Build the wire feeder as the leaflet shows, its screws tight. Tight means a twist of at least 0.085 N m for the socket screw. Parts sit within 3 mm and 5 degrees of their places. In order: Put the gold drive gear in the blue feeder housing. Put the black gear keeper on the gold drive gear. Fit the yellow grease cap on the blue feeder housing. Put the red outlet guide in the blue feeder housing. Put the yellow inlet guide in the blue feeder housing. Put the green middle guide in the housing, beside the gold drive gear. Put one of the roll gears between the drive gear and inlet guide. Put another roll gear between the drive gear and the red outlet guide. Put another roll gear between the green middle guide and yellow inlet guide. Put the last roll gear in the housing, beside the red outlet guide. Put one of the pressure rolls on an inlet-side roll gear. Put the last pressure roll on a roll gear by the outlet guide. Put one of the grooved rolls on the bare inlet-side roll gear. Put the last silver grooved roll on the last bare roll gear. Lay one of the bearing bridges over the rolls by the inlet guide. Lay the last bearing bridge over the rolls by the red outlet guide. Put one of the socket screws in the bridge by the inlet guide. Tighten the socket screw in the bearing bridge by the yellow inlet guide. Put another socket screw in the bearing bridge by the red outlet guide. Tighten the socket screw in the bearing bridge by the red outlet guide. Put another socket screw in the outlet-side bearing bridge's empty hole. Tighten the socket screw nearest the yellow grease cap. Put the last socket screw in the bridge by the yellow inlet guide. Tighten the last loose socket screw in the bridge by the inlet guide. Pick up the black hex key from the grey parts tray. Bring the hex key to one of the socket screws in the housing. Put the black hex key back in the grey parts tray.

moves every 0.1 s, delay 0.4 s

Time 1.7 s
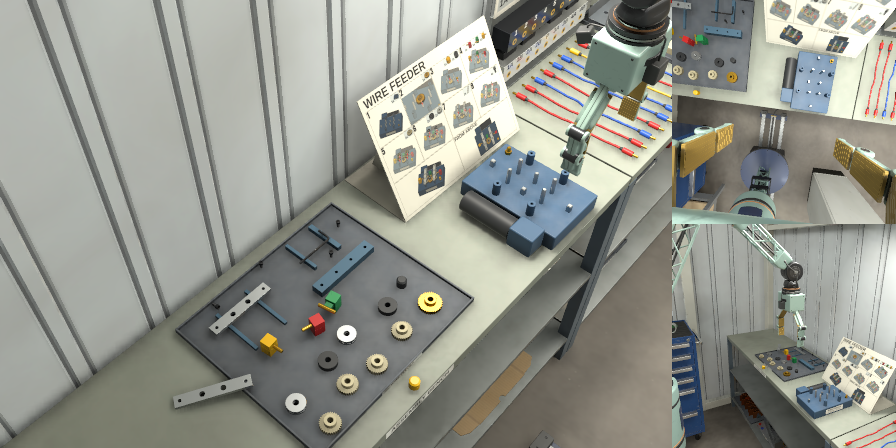C549 R611741500500600500569500573176e668585425

hold
B504500500
B514500500
B528500500
B541500500
B550500500
B555500500
B556500500
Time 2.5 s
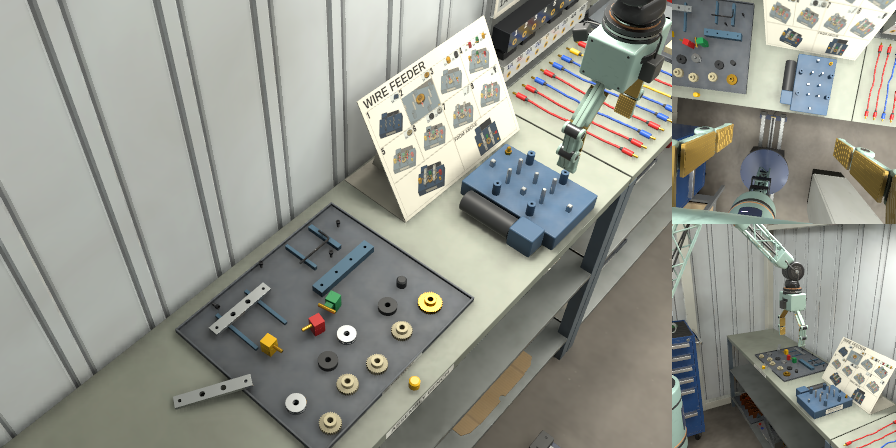C549 R608741503500600500569500573176e667585427

B553500500
B546500500
B536500500
B524500500
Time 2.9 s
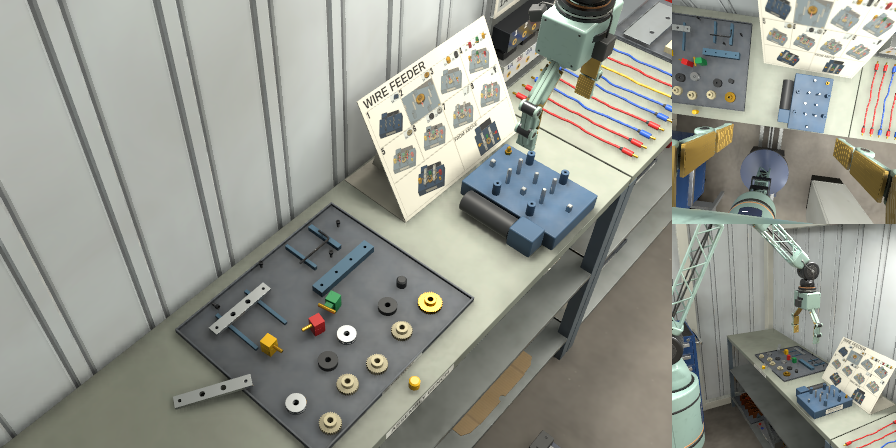C549 R592741518500600500569500573176e652585441

hold
hold
hold
hold
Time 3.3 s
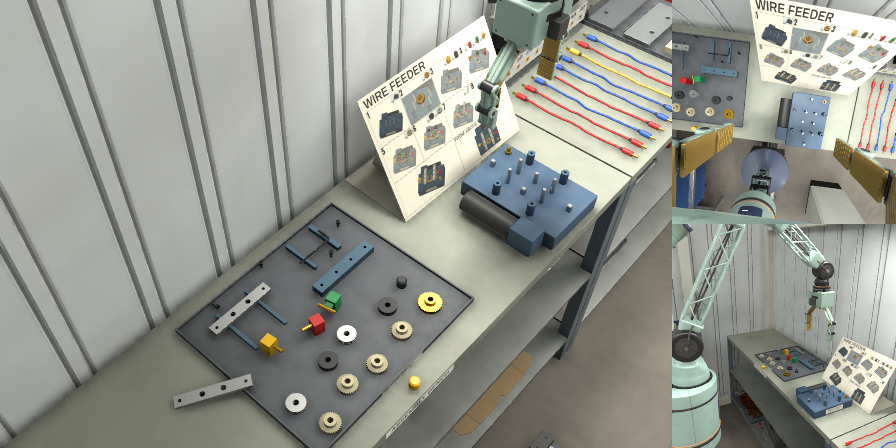C549 R578741531500600500569500573176e636585456

hold
hold
R496506495500500500460
R492514489500500500460
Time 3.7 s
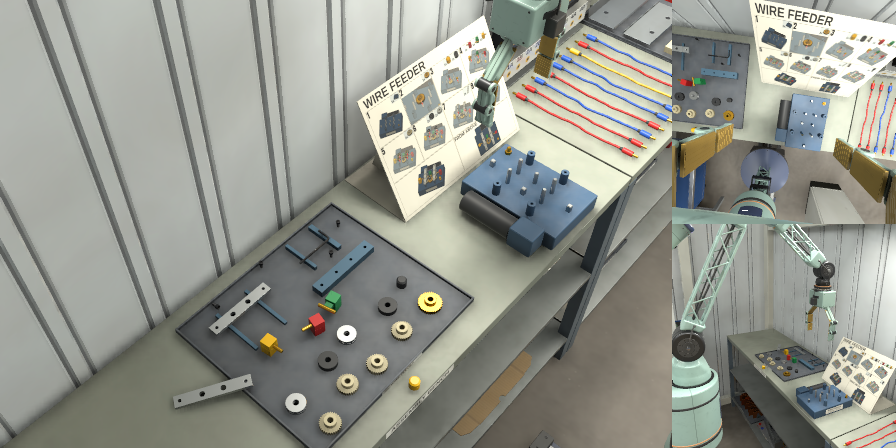C549 R578741532500600500569500573176e635585457

R487523481500500500460
R483530474
R478537469500500501460
R476542466500500501460
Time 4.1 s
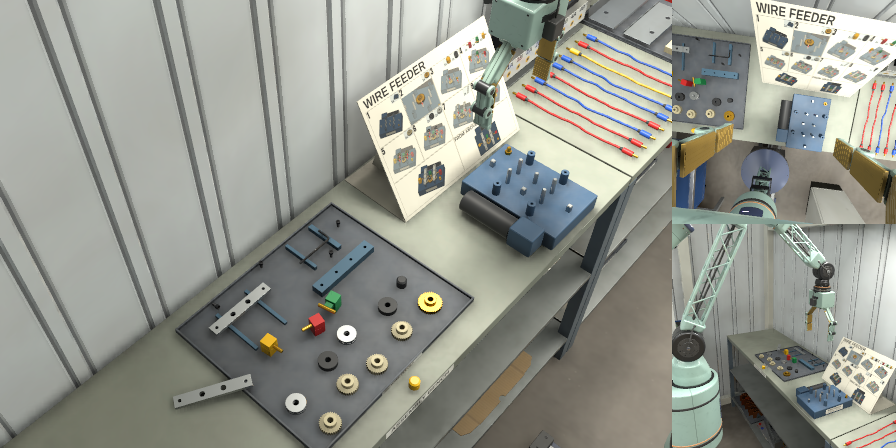C549 R576743530500600500569500573176e634585457

R476543464500500501460
R475543463500500501460
R475543464499500501460
R475543464499499501460
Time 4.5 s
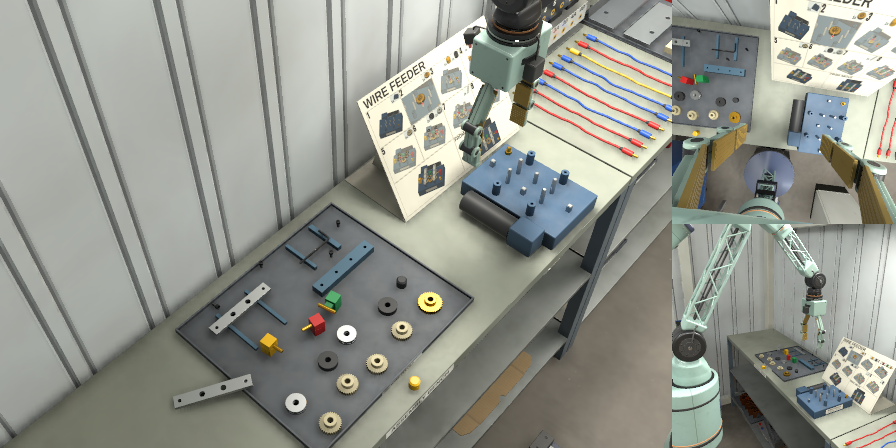C549 R568757518501600500569499572130e626588458

R475543464499499502460
R475543463499500502471
R475543464
R475543464
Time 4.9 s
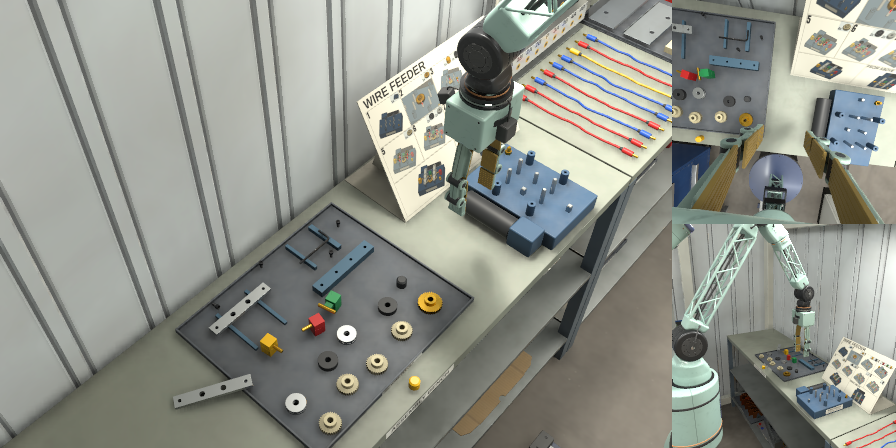C549 R558777502502600501569498572072e611595458

R478539468
R482534474
R489527484
R494522492
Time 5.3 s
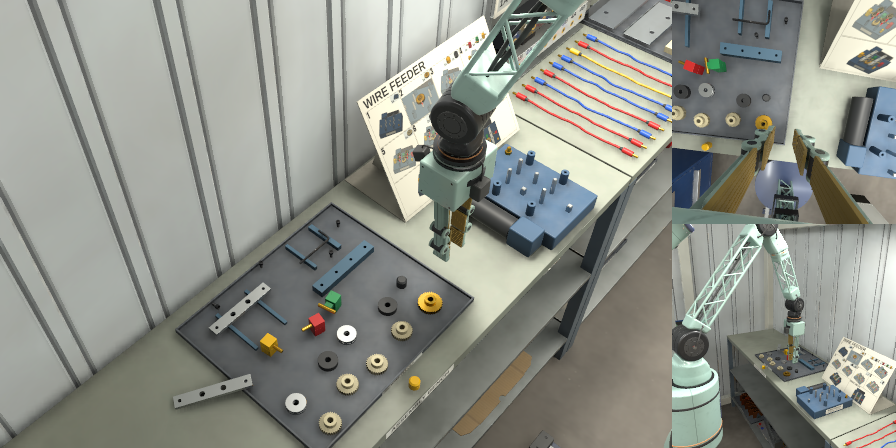C549 R547796486502600501569498573036e593605457

R498515498
R500508500
hold
R500500500500500501500
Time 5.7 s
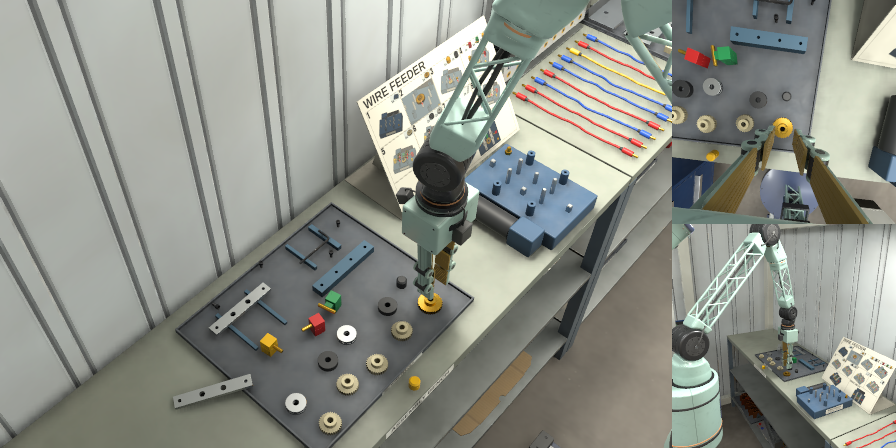C549 R541809477502600501569498573036e578615455

hold
hold
R500508501
R499516501
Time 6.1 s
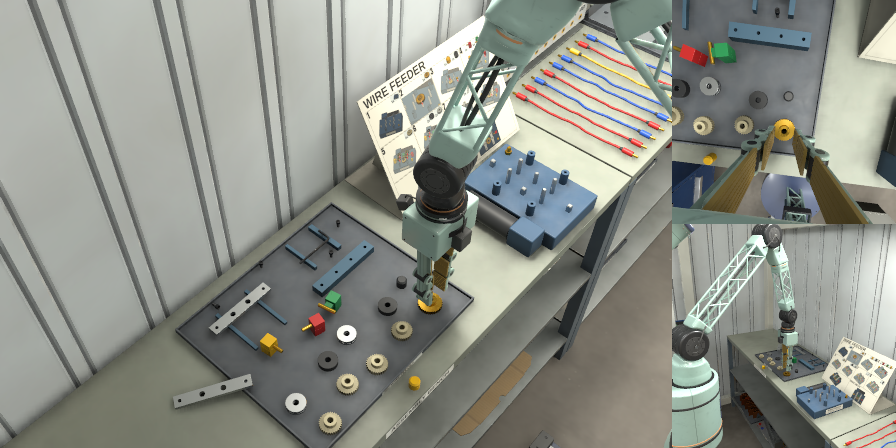C549 R540813476500600500569500573036e576618457

R499517501
R500512500
R500507500
R500504500
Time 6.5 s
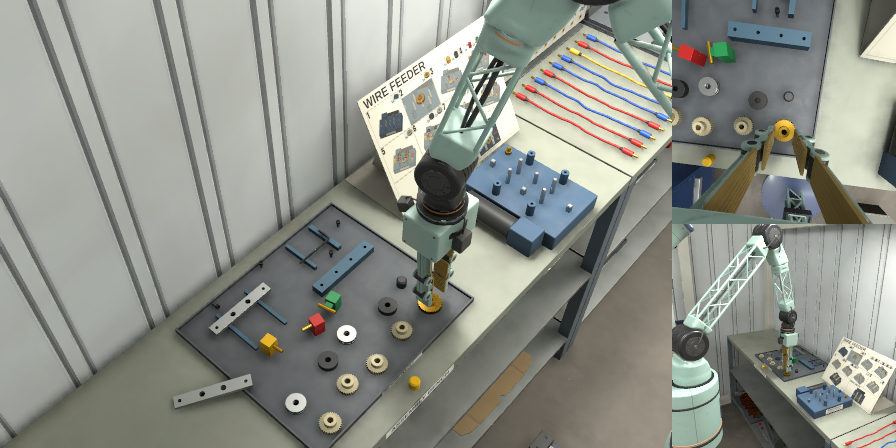C549 R540816476500600500569500573036e575619457

hold
hold
R500500500500500500464
hold
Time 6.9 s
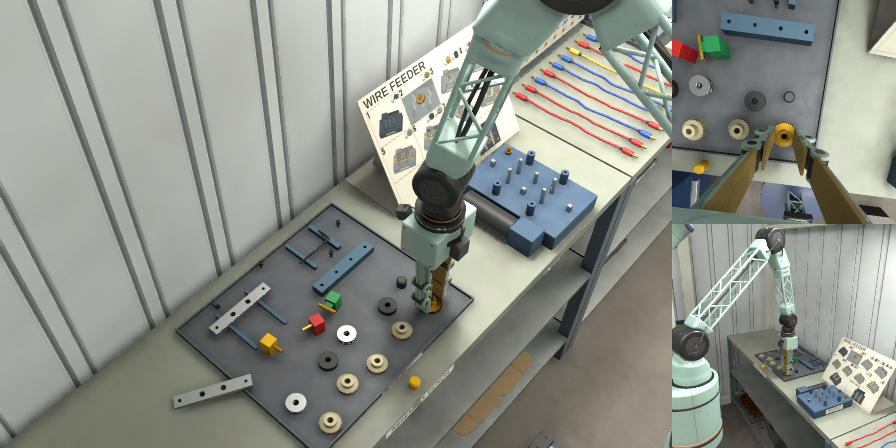C549 R540820476500600500569500573036e571623459

hold
hold
hold
hold
hold
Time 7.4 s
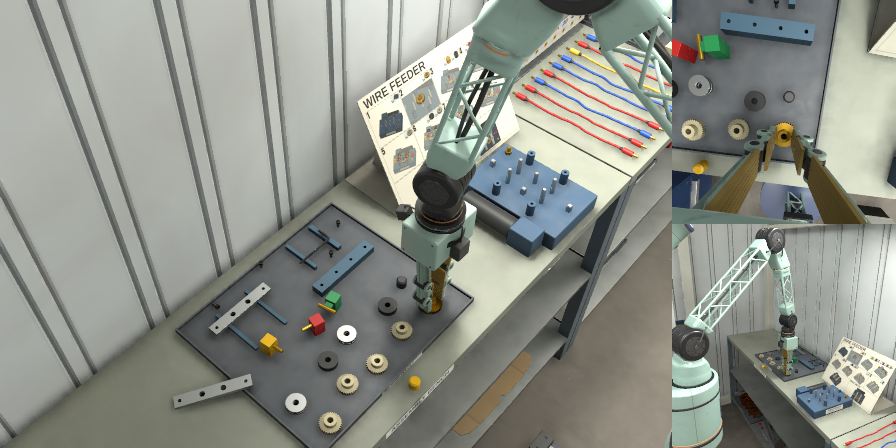C549 R540821476500600500569500573023e571623460

hold
R501489501
R504478504
R515475516500502500500
R527480531500504500500
R536484541499505500500
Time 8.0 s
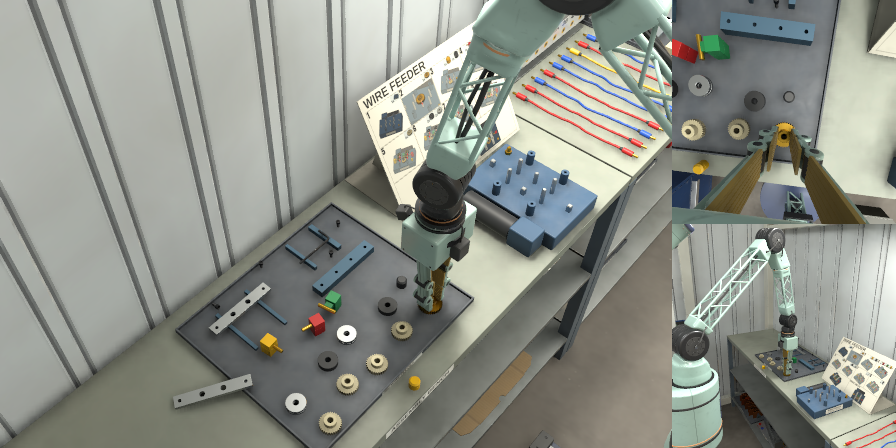C549 R540821476500600500569500573023e571623460

R539486544500506500500
R539488545501506499500
R540488545501506498500
R540488546501506498500
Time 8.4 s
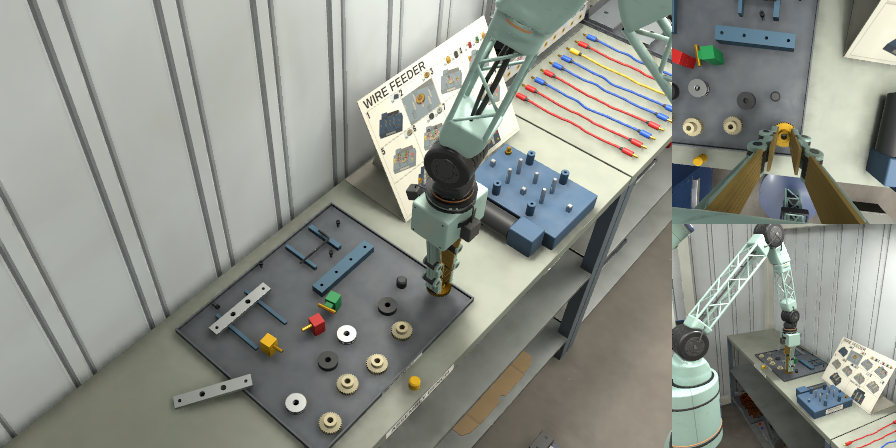C549 R546812484499600500571500571023e581616462

R540488545502506498500
R540487545502506498500
R539487545502505498500
R540488546501505498500
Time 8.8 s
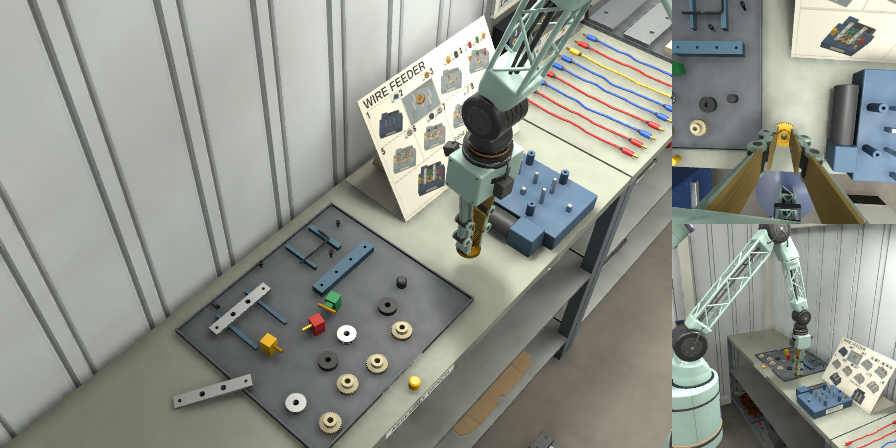C549 R563806504498600499577502564023e597611475

R540488545501506498500
R539488545502506498500
R537489543502505498500
R531494536502505498500
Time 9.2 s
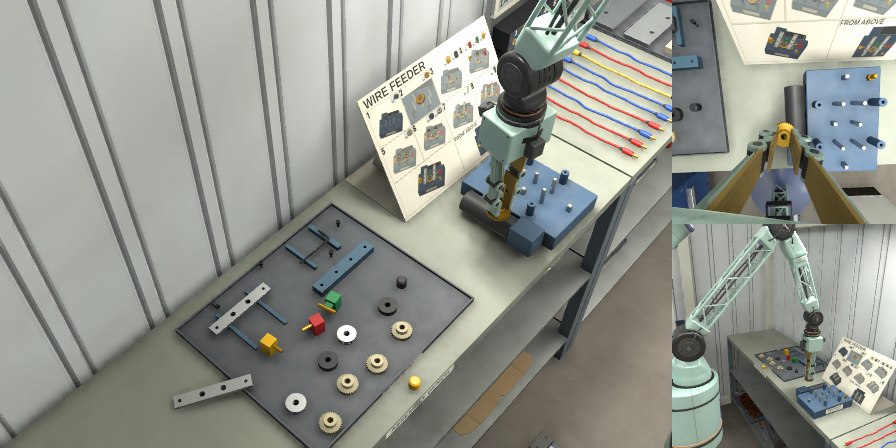C549 R580800524498600499582502557023e612609485

R524500528502504498500
R514510516
R505517507
R500514502
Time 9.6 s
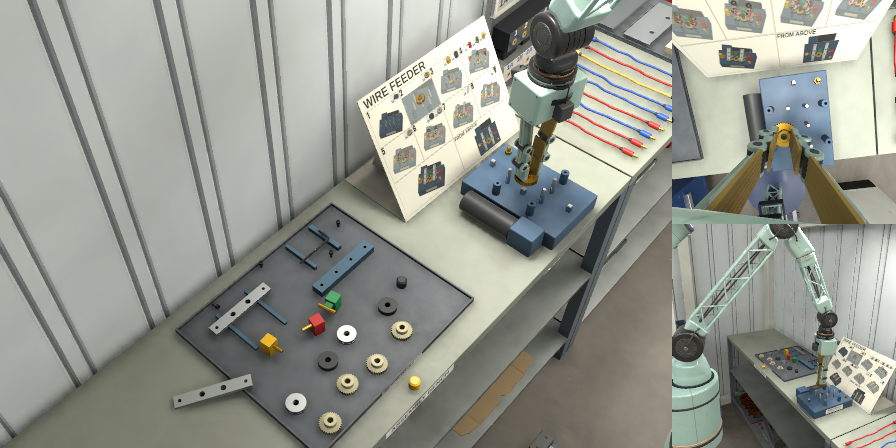C549 R597795543498600498586502550023e627608494

R499506500
R499502500
hold
R500501500
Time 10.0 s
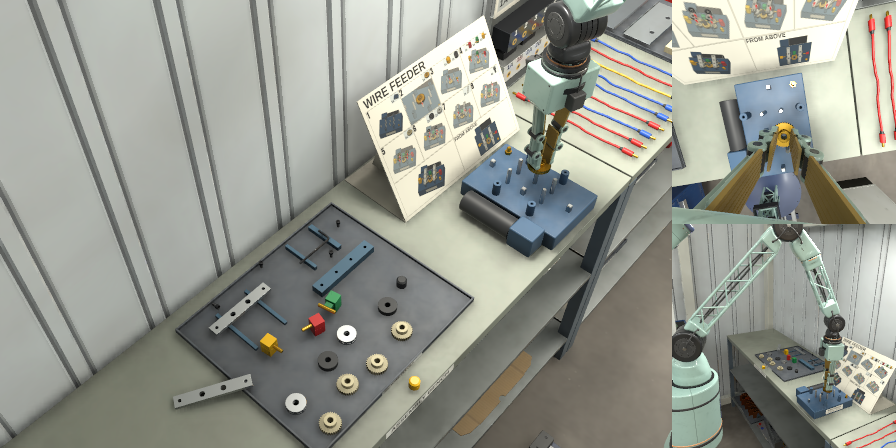C549 R604799551499600499588501547023e630611500

hold
hold
hold
R500502500
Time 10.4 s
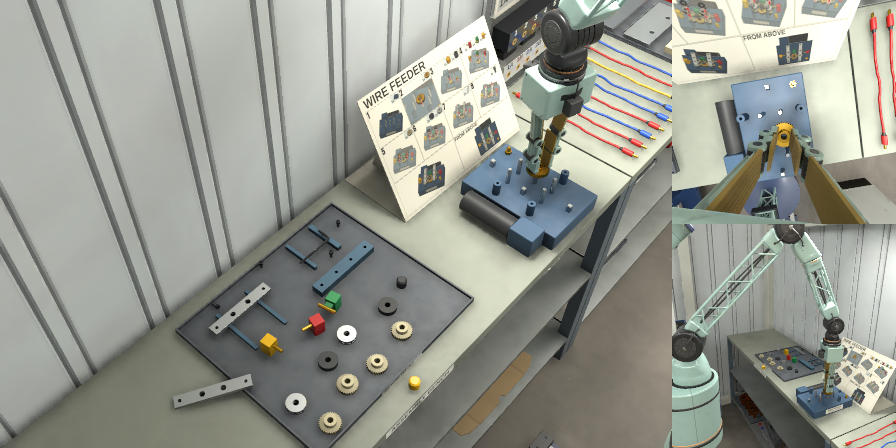C549 R604801552500600500588500547023e629613501

R500506500
R500509500
R500510500
R500513500
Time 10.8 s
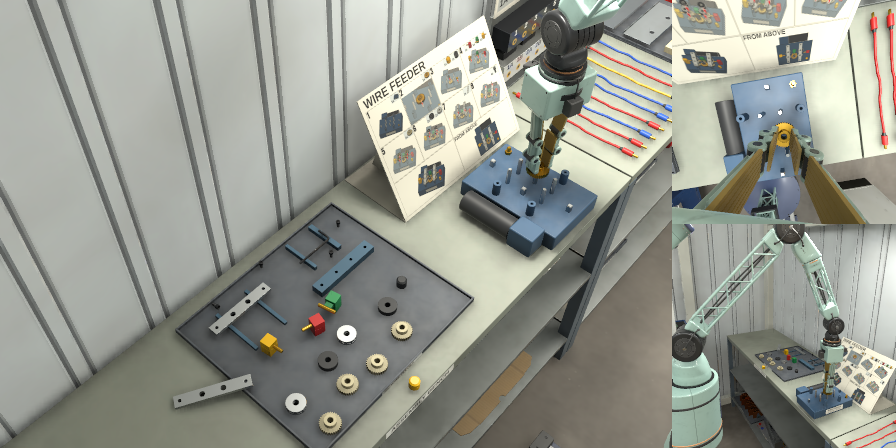C549 R604801552500600500588500547023e629613501

R500516500
R500514500
R500508500
hold
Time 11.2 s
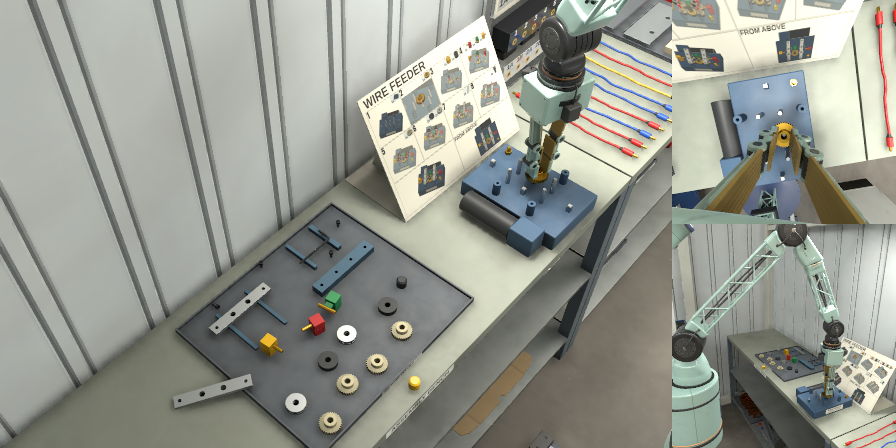C549 R604805551500600500588500547023e628615503

hold
R500501500500500500510
R500501500500500500506
hold
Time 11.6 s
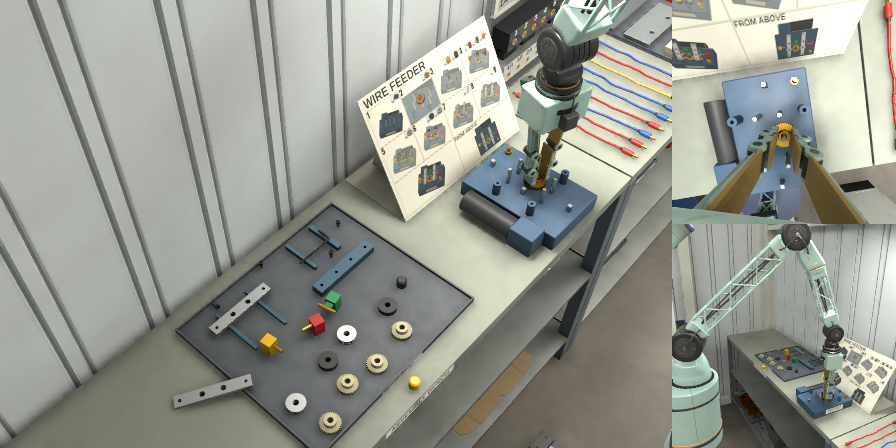C549 R604811551500600500588500547023e626619507

hold
hold
hold
R500489500
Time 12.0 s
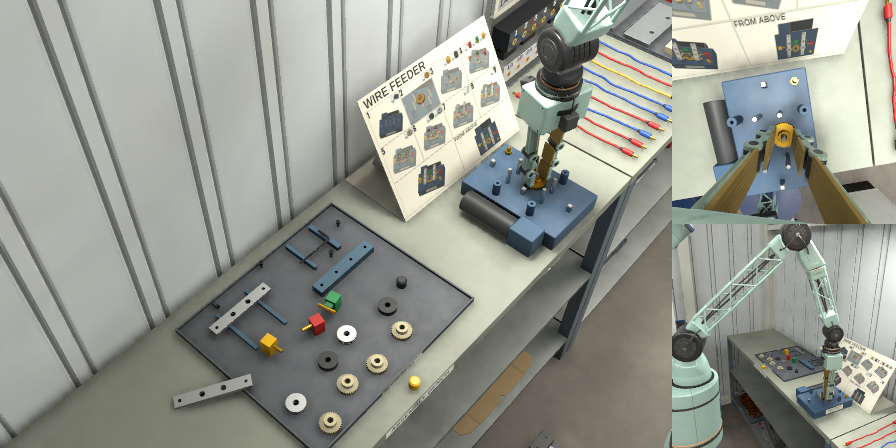C549 R604811552500600500588500547029e626619507

R498477499500500500505
R491468492
R480470484
R466484474
R456499466499501500500
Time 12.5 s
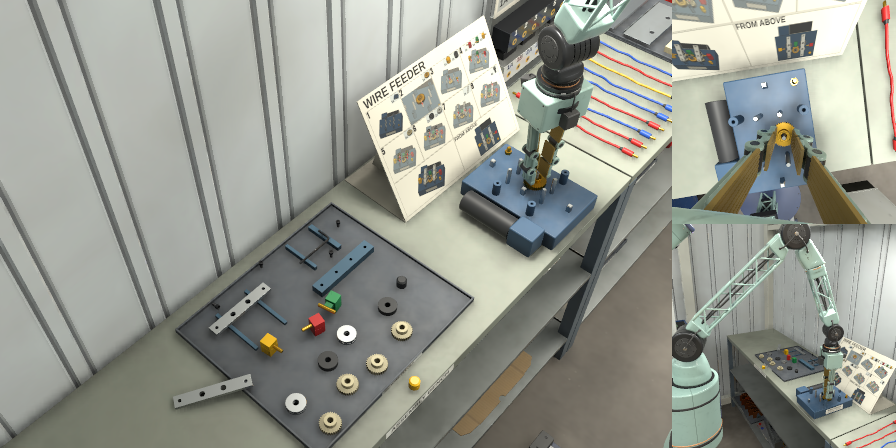C549 R604808551500600500588500547029e626618506

R451508463
R451508462
R451508462499500501500
R451507462
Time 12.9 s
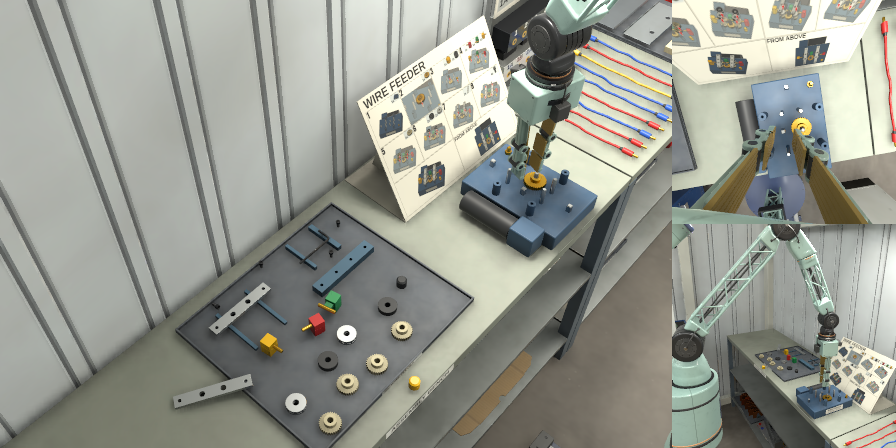C549 R593798543500600501588500547034e624610494

R451507462
R451508462
R451508462499501502500
R451507462
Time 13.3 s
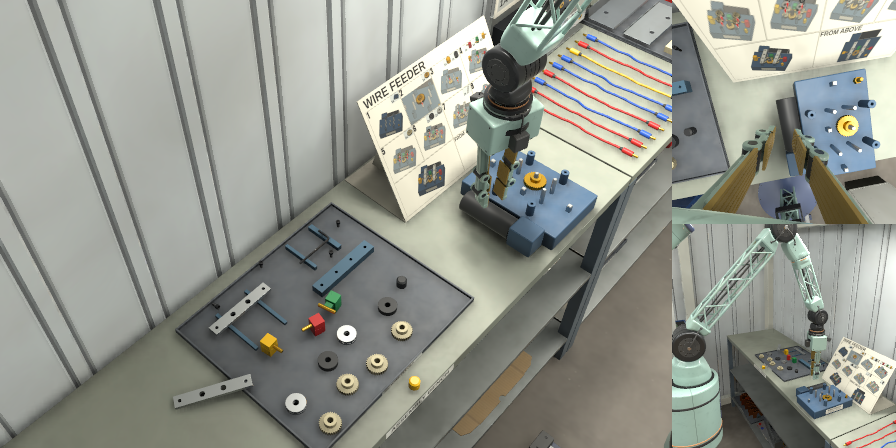C549 R572801526501600501589498546034e608611485

R451507462
R452508462
R456508466
R462509471
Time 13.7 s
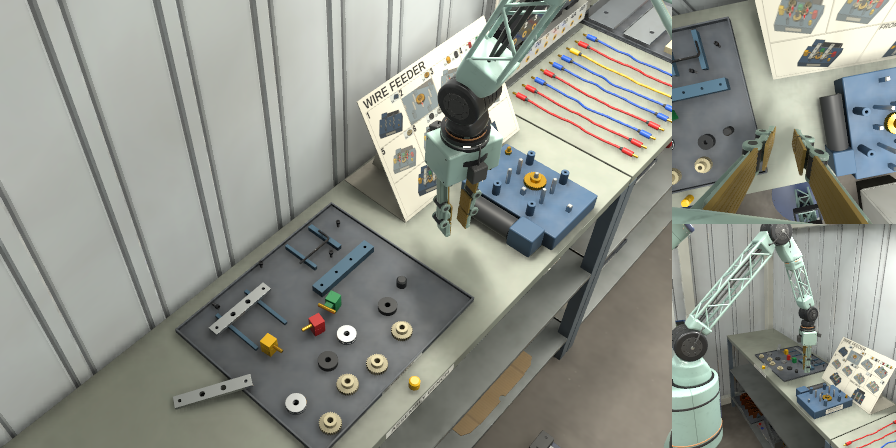C549 R551804509501600502589498545034e593614475

R474512480498500502500
R487517489
R496515497
R499508500
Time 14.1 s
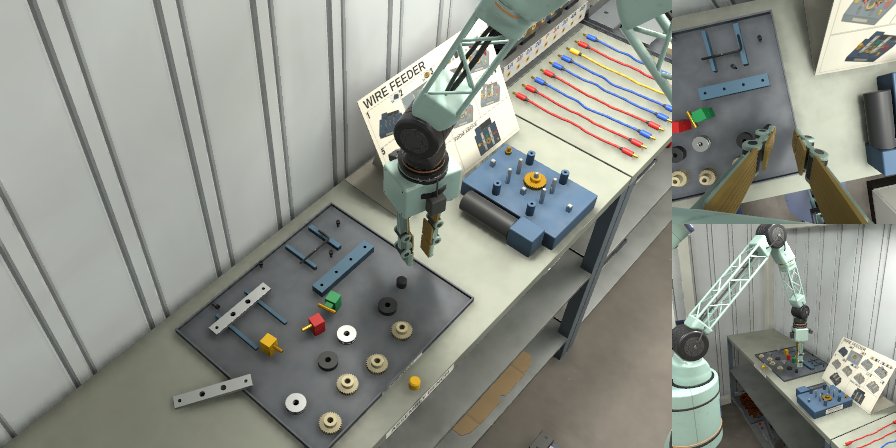C549 R532807493501600502589498545034e579618464

R500503500
hold
hold
hold
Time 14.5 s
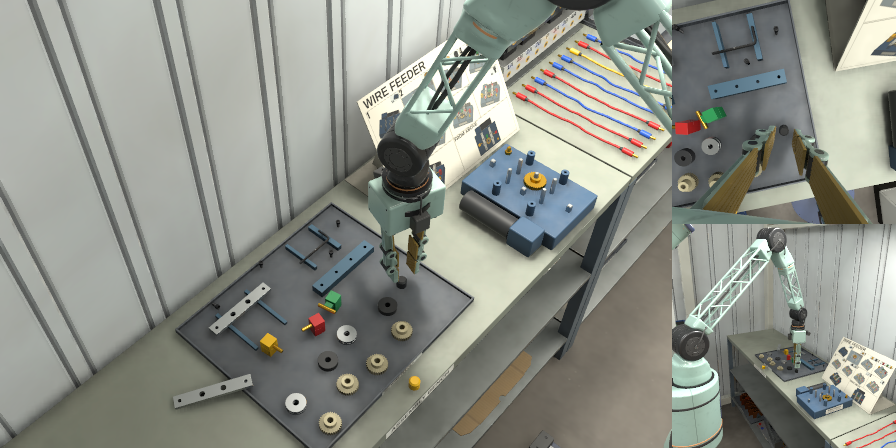C549 R526813489501600500589499545034e573623462

R500509500
R500517500
R499519500
R499514500
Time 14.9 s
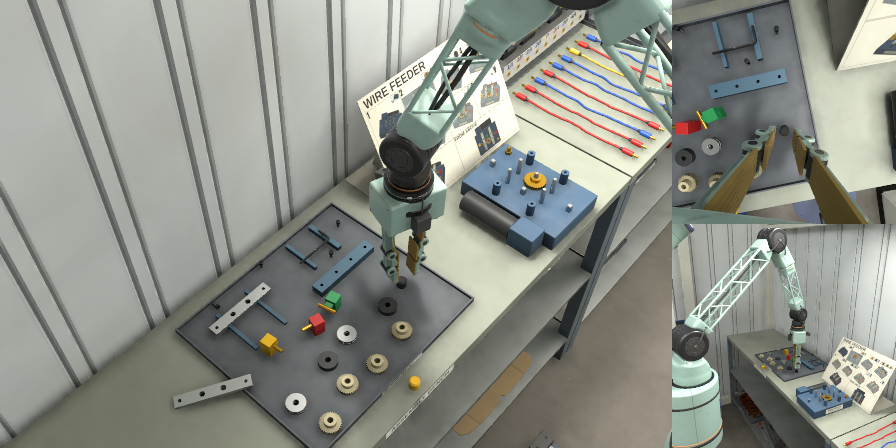C549 R526813489500600500589500545034e573623462

R500509500
R500505500
R500501500
hold
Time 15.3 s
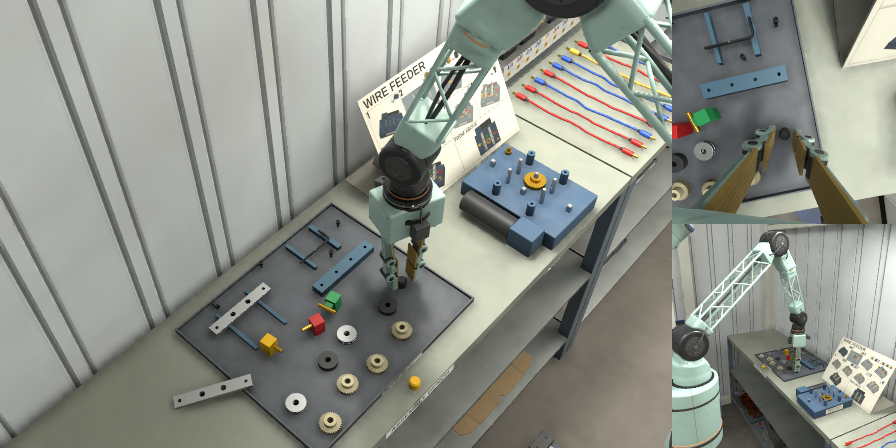C549 R526820489500600500589500545034e569627464

hold
R500500500500501500466
hold
hold
hold
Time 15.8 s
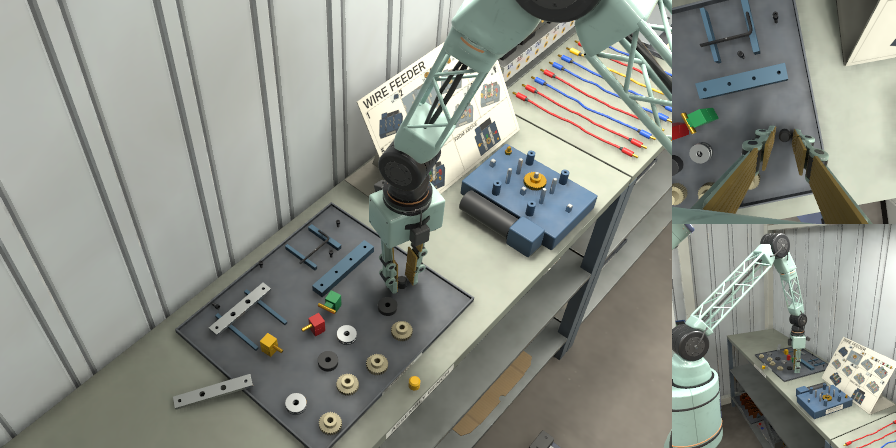C549 R526822489500600500589500545034e568629465

hold
hold
hold
hold
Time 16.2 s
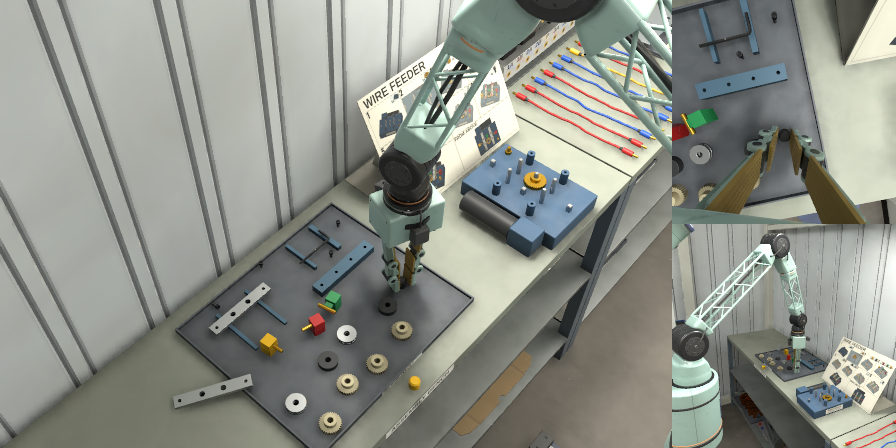C549 R526822489500600500590500544024e568629465

R501489501
R505478504
R519475514
R533481526
R544485533499499499500
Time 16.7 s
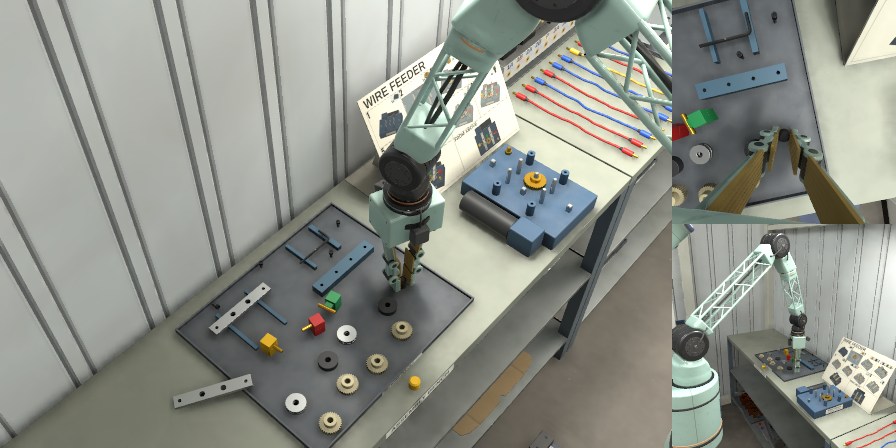C549 R526822489500600500590500544020e568629465

R547487536
R549488537
R549488537501500498500
R549488536
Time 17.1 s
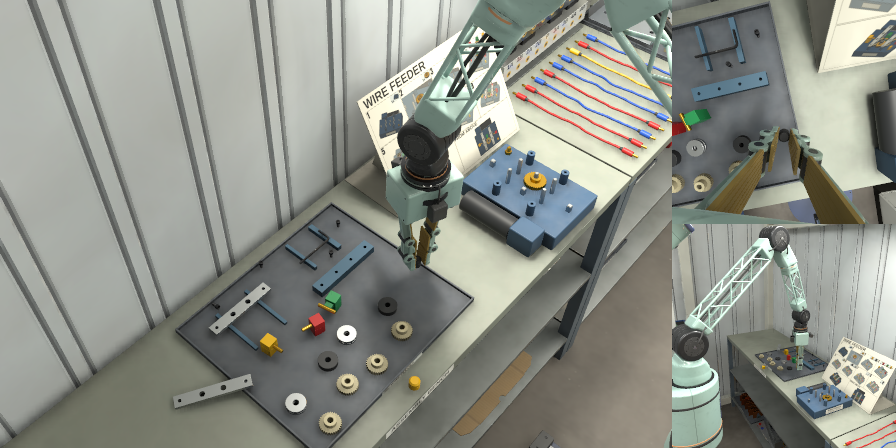C549 R534813495499600500590501545020e577622467

R548489537
R548488537
R548488537501499498500
R549489537
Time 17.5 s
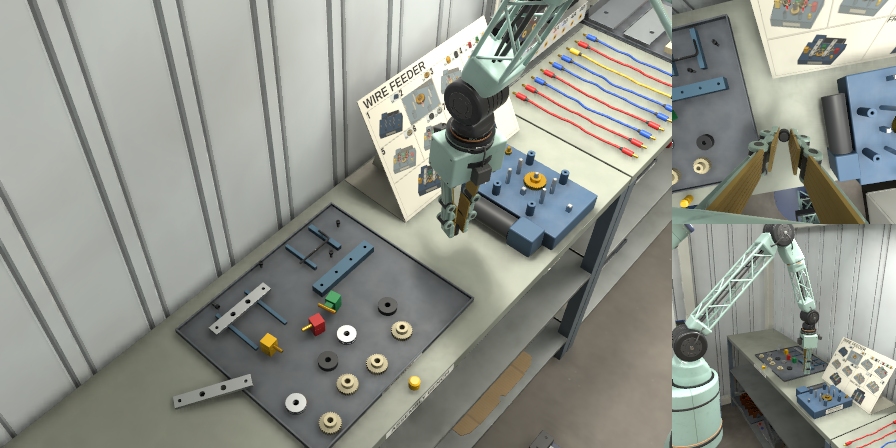C549 R557806514498600499589502545020e594616478

R549489537
R548488536
R545489535
R538495530
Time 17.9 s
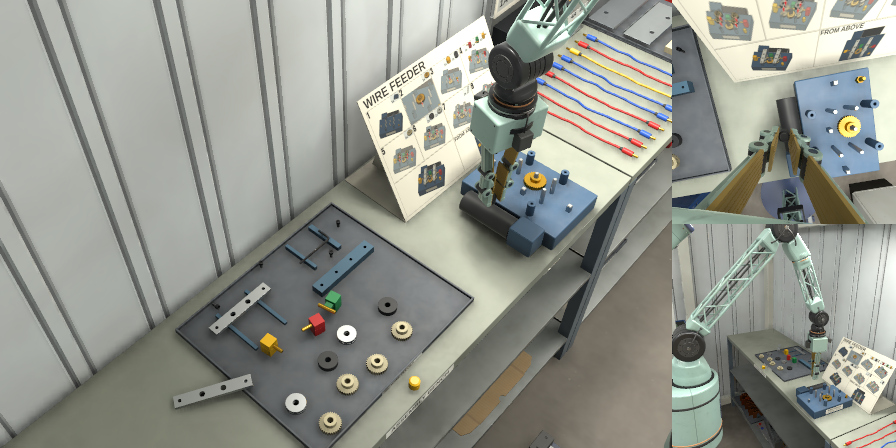C549 R578801530498600499589502546020e610611487

R529502523
R517511513
R507517505501499498500
R501515502
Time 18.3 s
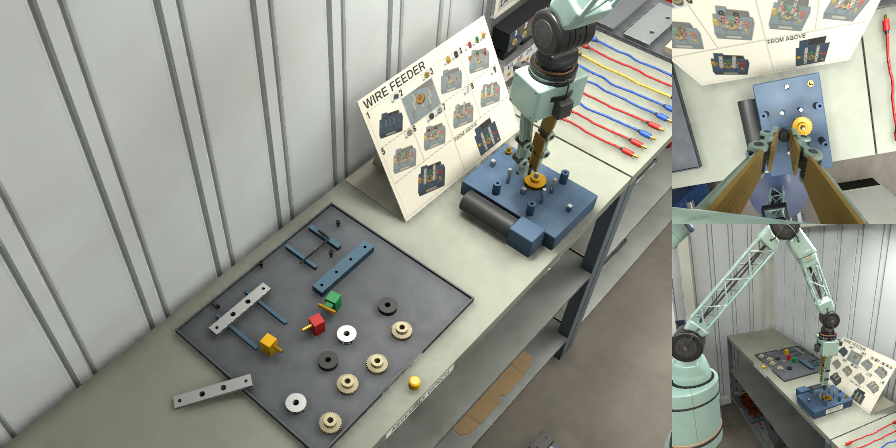C549 R598796546498600499589502546020e626609494

R500508501501500499500
R500503500
hold
hold
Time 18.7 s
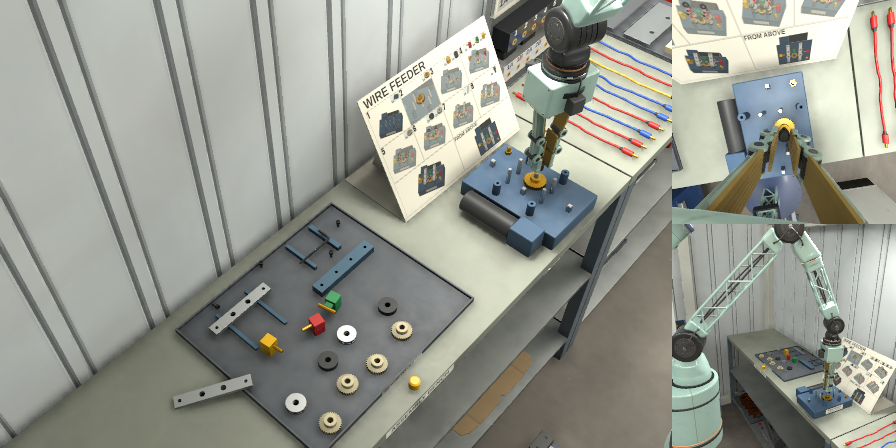C549 R604801551499600499588501547020e630612500

hold
R500503500
R500507500
R500508500
R500507500
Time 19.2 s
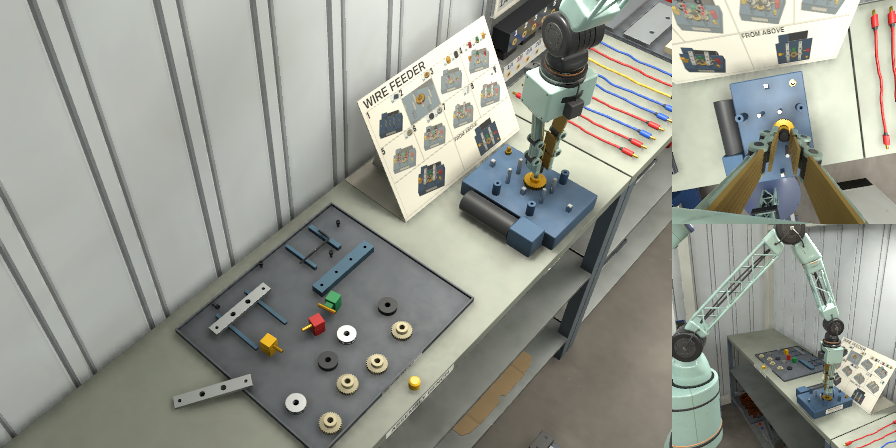C549 R604802551500600500588500547020e629613501

R500507500
R500508500
R500507500
R500507500
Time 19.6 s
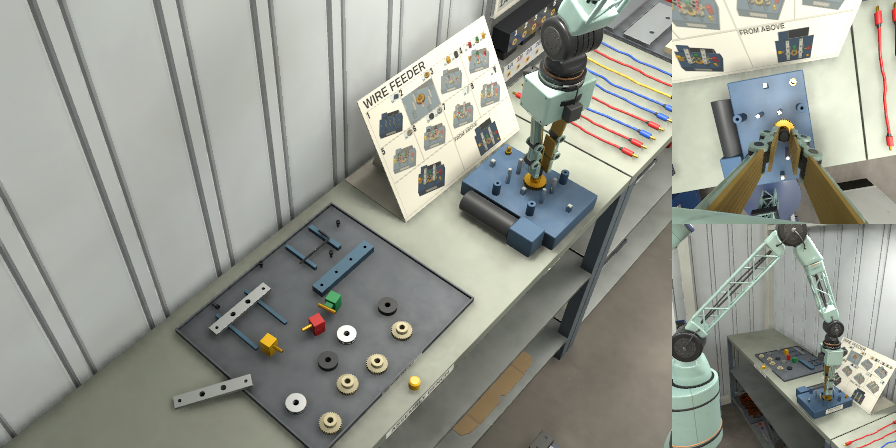C549 R604805551500600500588500547020e628615503

hold
hold
R500502500
R500498500
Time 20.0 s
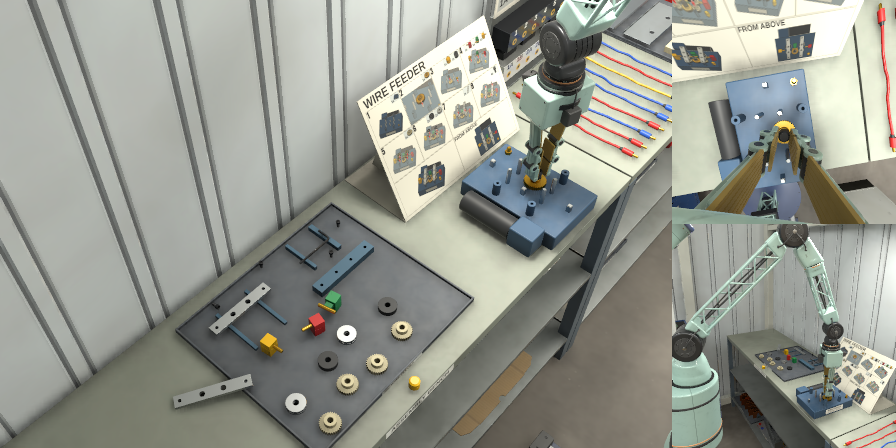C549 R604807551500600500588500547020e627616504

hold
hold
R500499500500500500510
R500500500500500500506
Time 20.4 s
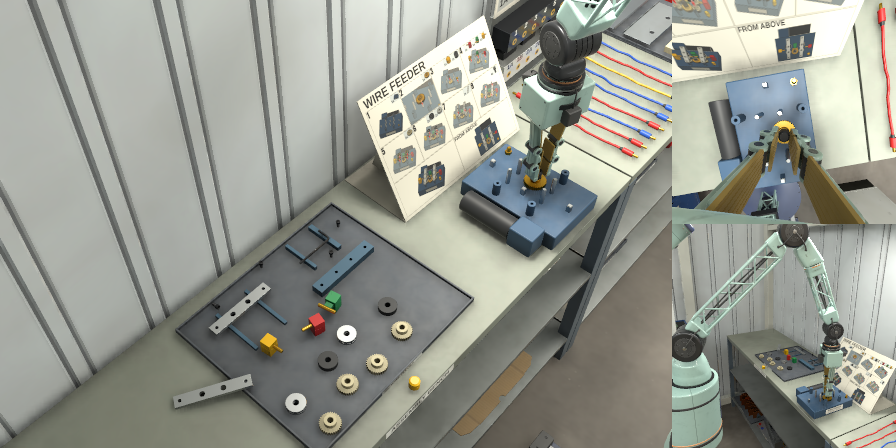C549 R604807551500600500588500547020e627616504

hold
hold
hold
hold
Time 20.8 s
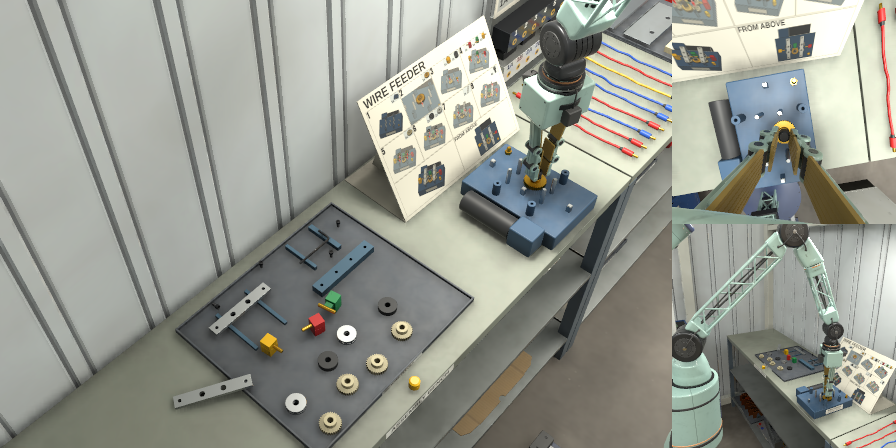C549 R604807551500600500588500547025e627616504

hold
R500489500
R498479497500500500507
R490477483
R480485469500499500500
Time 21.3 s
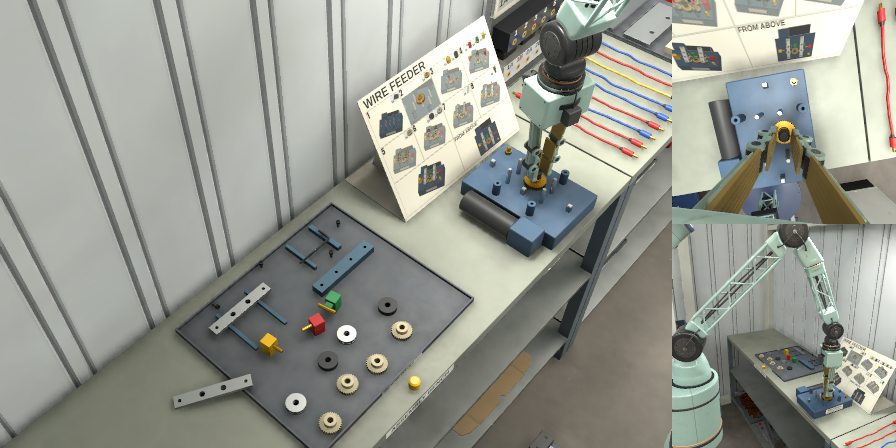C549 R604807551500600500588500547027e627616504

R472494457500498500500
R468501451499498500500
R467506449499498500500
R467506449499498500500
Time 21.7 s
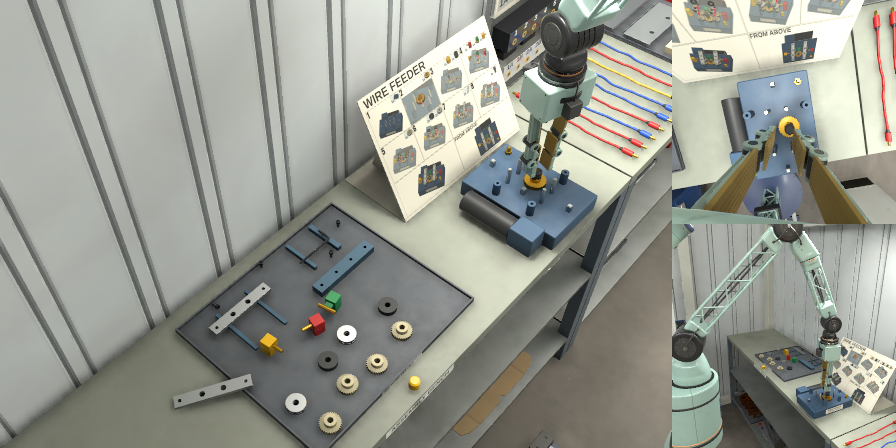C549 R601799546500600500588500547034e628611498

R467505449499498500500
R467505449498498501500
R467505449498498501500
R468506450498498501500
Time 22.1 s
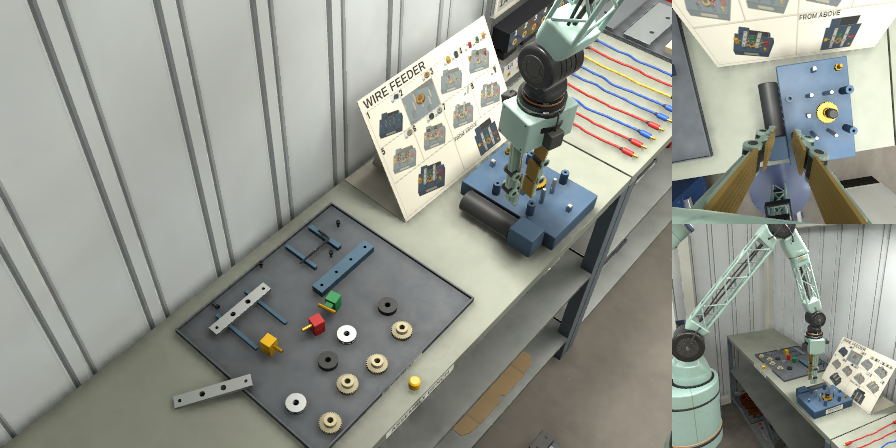C549 R588800525500600502587499549034e617607487

R467506449498498501500
R468506449497498501500
R467505449497498501500
R467506449498498501500
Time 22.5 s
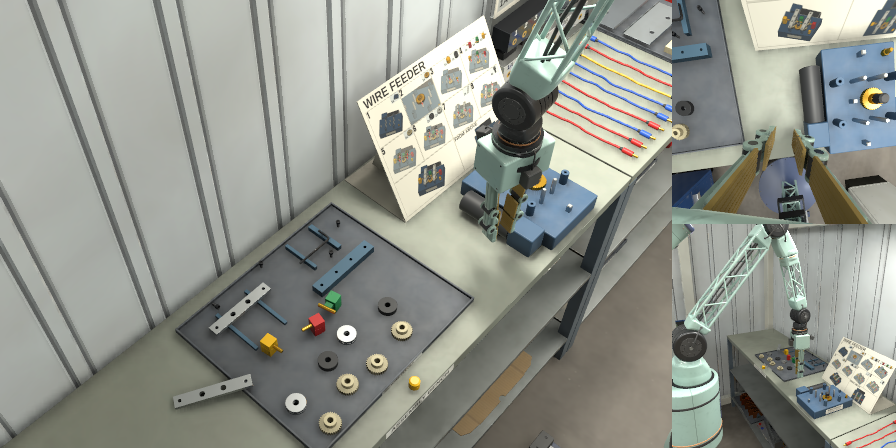C549 R574802502501600502586498552034e604606474

R467505448498498502500
R467505449498498502500
R468506449498498501500
R467506448497498501500
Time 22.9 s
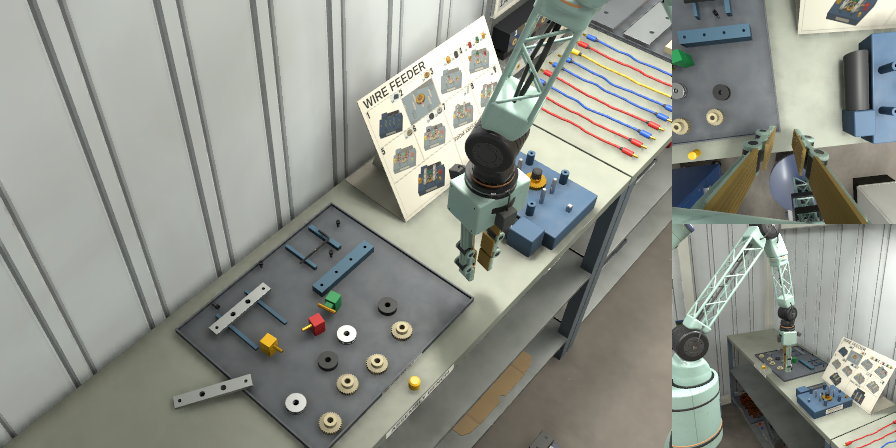C549 R560804480501600502584498554034e591607460

R467506448497498501500
R467505450498497501500
R469506453
R474506460
